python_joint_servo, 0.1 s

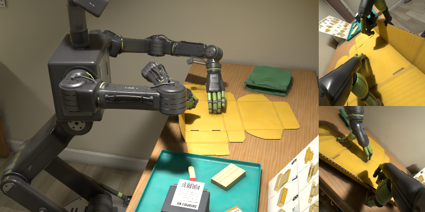R joints 91 12 -98 121 46 -97 109, 401 35 884, 11 0 -99, 99 2 11, 24, tips 17 19 106, 16 74 107, 6 44 74, -10 40 66, -21 39 60. L joints 67 40 -64 79 101 -76 -58, 518 162 840, 1 1 -100, -1 100 1, 96, tips 15 37 106, 21 -129 107, 4 -131 108, -12 -131 104, -31 -125 84. Torso joints 343. Base. Camera 368 -1376 1732, -4 86 -50, 100 4 -2
right.servo_j([1.597, 0.202, -1.717, 2.117, 0.805, -1.692, 1.904])
right.gripper.move(0.024)
right.move_thumb(0.017, 0.019, 0.106)
right.move_index(0.016, 0.074, 0.107)
right.move_middle(0.006, 0.044, 0.074)
right.move_ring(-0.010, 0.040, 0.066)
right.move_little(-0.021, 0.039, 0.060)
left.servo_j([1.167, 0.706, -1.117, 1.387, 1.759, -1.322, -1.009])
left.gripper.move(0.096)
left.move_thumb(0.015, 0.037, 0.106)
left.move_index(0.021, -0.129, 0.107)
left.move_middle(0.004, -0.131, 0.108)
left.move_ring(-0.012, -0.131, 0.104)
left.move_little(-0.031, -0.125, 0.084)
torso.move(0.343)
base.move(0.000, 0.000, 0.000)

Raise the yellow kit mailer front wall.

right.servo_j([1.593, 0.196, -1.729, 2.136, 0.782, -1.710, 1.926])
right.move_thumb(0.017, 0.020, 0.106)
right.move_index(0.017, 0.075, 0.107)
right.move_middle(0.006, 0.044, 0.075)
right.move_little(-0.021, 0.039, 0.059)
left.servo_j([1.171, 0.699, -1.135, 1.384, 1.739, -1.334, -1.002])
left.move_thumb(0.016, 0.037, 0.106)
left.move_index(0.022, -0.129, 0.107)
left.move_middle(0.006, -0.120, 0.114)
left.move_ring(-0.012, -0.130, 0.104)
left.move_little(-0.031, -0.125, 0.083)
